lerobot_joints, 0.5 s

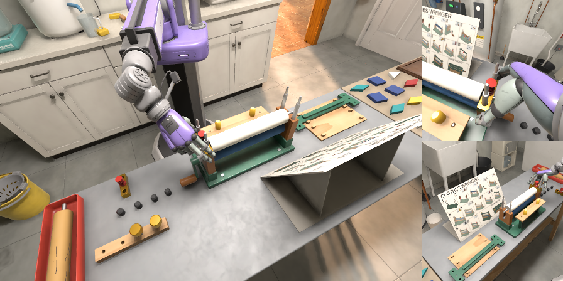R joints -5 86 61 41 -61 -22, 644 193 172, -20 45 -87, 91 41 0, 93, tips 15 -10 122, 24 104 119, 6 105 123, -8 31 78, -18 32 70. Torso joints 654. Base. Camera 991 240 586, -65 -4 -76, 2 100 -7
{"j1.pos": -4.7, "j2.pos": 86.4, "j3.pos": 61.2, "j4.pos": 40.7, "j5.pos": -61.5, "j6.pos": -21.7, "grip.pos": 100, "thumb_x.pos": 14.8, "thumb_y.pos": -9.8, "thumb_z.pos": 122.3, "index_x.pos": 24.0, "index_y.pos": 103.5, "index_z.pos": 119.1, "middle_x.pos": 6.2, "middle_y.pos": 105.0, "middle_z.pos": 123.2, "ring_x.pos": -8.4, "ring_y.pos": 31.2, "ring_z.pos": 78.1, "little_x.pos": -17.9, "little_y.pos": 32.2, "little_z.pos": 70.0, "t1.pos": 653.7, "forward.pos": 0.0, "left.pos": 0.0, "turn_left.pos": 0.0}

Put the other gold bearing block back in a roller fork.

{"j1.pos": -4.7, "j2.pos": 93.8, "j3.pos": 58.0, "j4.pos": 37.5, "j5.pos": -66.8, "j6.pos": -16.2, "grip.pos": 100, "thumb_x.pos": 14.6, "thumb_y.pos": -9.9, "thumb_z.pos": 122.2, "index_x.pos": 23.9, "index_y.pos": 104.1, "index_z.pos": 119.1, "middle_x.pos": 6.1, "middle_y.pos": 104.6, "middle_z.pos": 123.1, "ring_x.pos": -8.5, "ring_y.pos": 31.4, "ring_z.pos": 76.9, "little_x.pos": -17.7, "little_y.pos": 32.3, "little_z.pos": 70.6, "t1.pos": 653.7, "forward.pos": 0.0, "left.pos": 0.0, "turn_left.pos": 0.0}
